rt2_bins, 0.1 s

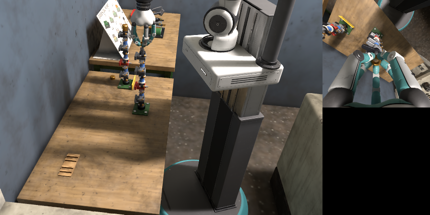R 318 -196 374, 0 0 -100, 55 84 0, 21, tips 0 -18 147, 17 -5 147, 11 15 147, -12 15 146, -18 -6 148. Base. Camera 618 1004 937, -26 -76 -60, -96 28 6

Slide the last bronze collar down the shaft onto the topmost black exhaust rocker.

0 128 128 125 128 128 128 246 128 128 128 129 127 129 128 129 129 128 128 128 128 128 128 128 128 128
